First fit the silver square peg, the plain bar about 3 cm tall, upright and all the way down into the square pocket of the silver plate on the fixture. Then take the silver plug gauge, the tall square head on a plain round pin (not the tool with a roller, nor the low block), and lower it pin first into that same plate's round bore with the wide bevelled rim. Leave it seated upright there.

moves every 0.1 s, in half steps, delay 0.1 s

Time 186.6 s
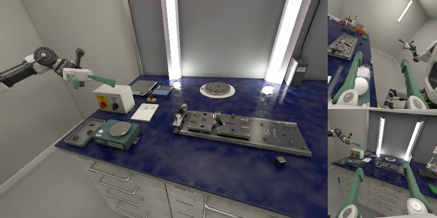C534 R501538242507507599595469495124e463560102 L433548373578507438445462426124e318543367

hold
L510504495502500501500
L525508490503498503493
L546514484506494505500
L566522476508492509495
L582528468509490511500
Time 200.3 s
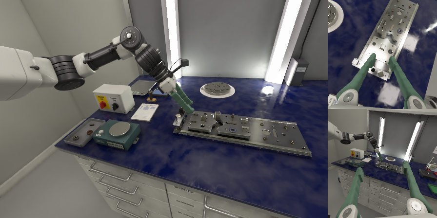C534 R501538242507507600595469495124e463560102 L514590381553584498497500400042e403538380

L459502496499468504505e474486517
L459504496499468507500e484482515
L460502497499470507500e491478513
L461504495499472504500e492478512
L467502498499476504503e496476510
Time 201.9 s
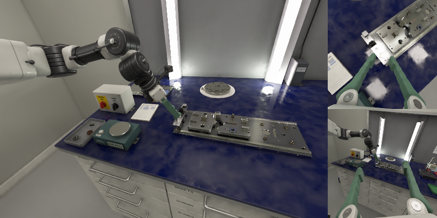C534 R501538242507507599595469495124e463560102 L499593380544588519539500408040e397528387

L517534507
L512526505
L506514502
L502504501500500500497
hold
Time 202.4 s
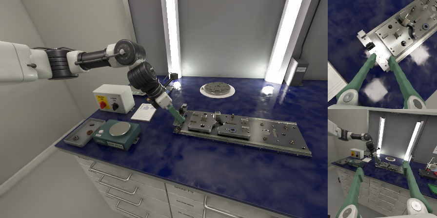C534 R501538242507507599595469495124e463560102 L503601381544588519539500408040e399531385

L500500500500500500460
L500500500
hold
hold
hold
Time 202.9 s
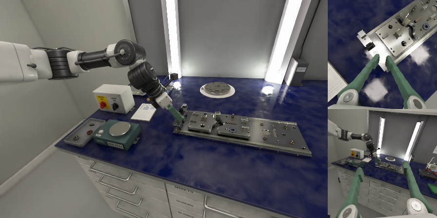C534 R501538242507507599595469495124e463560102 L503601381543588519539500408018e399531385

hold
hold
hold
L500484500
L501466498
L507454495500498500500
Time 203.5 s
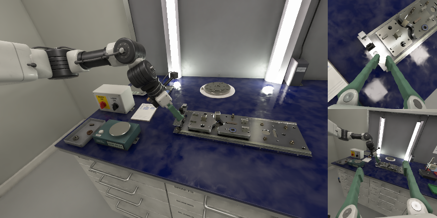C534 R501538242507507599595469495124e463560102 L503599381544588519539500408018e399531385

L518452492500494500500e530470500
L533464487500482500500e553460491
L548482481500470500500e575460478
L558494476500464500500e593460464
L559500475502464501500e598460453
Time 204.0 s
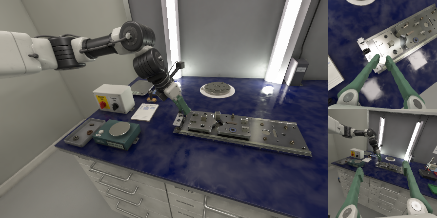C534 R501538242507507599595469495124e463560102 L512590378541588525554499416018e410522383

L558500476502464501500e594460444
L554502478500466500500e587464441
L541514483501476498500e563484449
L528526487501484498500e539504462
L514534493
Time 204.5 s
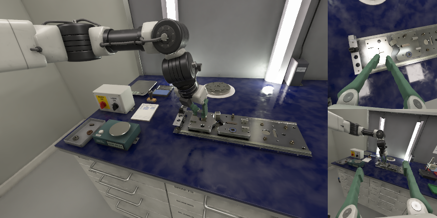C534 R501538242507507599595469495124e463560102 L526592372531588536576500435018e434513369

L504534498
L500520500
hold
L500498500500500500500
hold
L500500500
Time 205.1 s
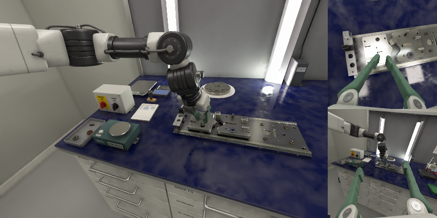C534 R501538242507507599595469495124e463560102 L527598372531588537577500436018e436516366

L500504500499500502500
L501508498
L501510498
L500512500
L500512500
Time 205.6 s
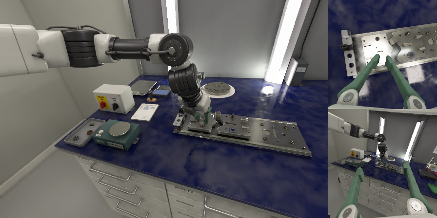C534 R501538242507507599595469495124e463560102 L527599372530588536577500436018e437517366

L500512500
L500510500
L500510500
L500510500
L500510500
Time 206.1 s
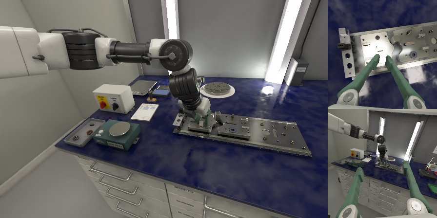C534 R501538242507507599595469495124e463560102 L527603372530588536577500436018e436518365

hold
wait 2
L500502500499500502516
hold
hold
L498496499
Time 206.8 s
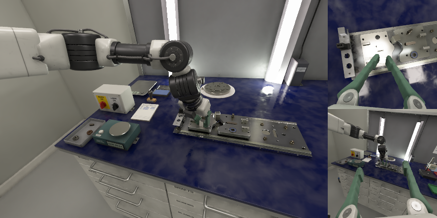C534 R501538242507507599595469495124e463560102 L527603372530589536577500436021e437519365

L497486497
L495474493500500500504
L492458488
L486444485500500500516e499462510
L482434481e502436513
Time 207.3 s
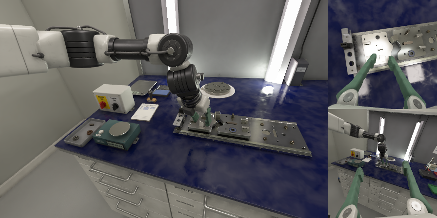C534 R501538242507507600595469495124e463560102 L526598370530588536577500436038e436516366

L479426476500500500520e505420510
L479432476e503422505
L483442483500500503508e507428498
L486460488e507448495
L492474491e503468497
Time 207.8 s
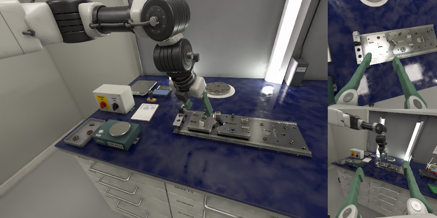C534 R501538242507507600595469495124e463560102 L521580364531588536577500436070e436497369

L498486496e498482499
hold
hold
hold
L500500500
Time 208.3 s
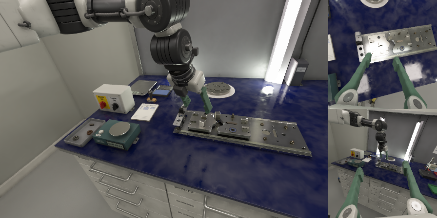C534 R501538242507507599595469495124e463560102 L520576363530588536577500436070e436493369

hold
hold
hold
hold
hold
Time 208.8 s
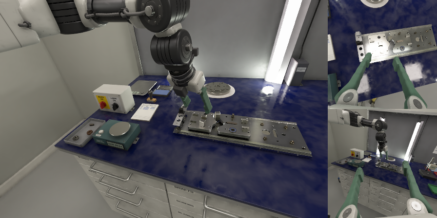C534 R501538242507507599595469495124e463560102 L520576363530588536577500436070e436493369

hold
hold
hold
hold
hold
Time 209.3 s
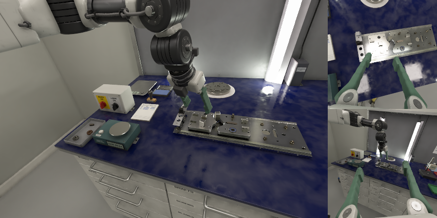C534 R501538242507507599595469495124e463560102 L520576363530588536577500436070e436493369

done
